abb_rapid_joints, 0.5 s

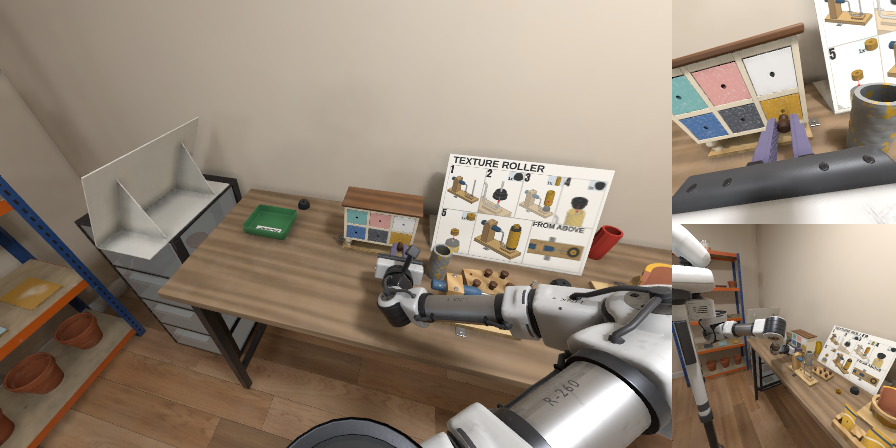R joints 62 103 -128 127 -16 -67 -53, 796 -78 80, 98 -8 -21, -8 -100 0, 18. Torso joints 655. Base. Camera 254 14 615, 75 12 -65, 16 -99 0
MoveAbsJ [61.6,103.1,-128.5,127.3,-16.4,-67.4,-53.1], vmax, fine, tool0;
g_MoveTo 17.7;
Set_torso [655.0];
Set_base [0.0,0.0,0.0];

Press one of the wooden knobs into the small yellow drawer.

MoveAbsJ [61.0,102.9,-128.2,126.5,-15.6,-67.5,-53.3], vmax, fine, tool0;
g_MoveTo 0.1;
Set_base [0.1,0.1,0.0];
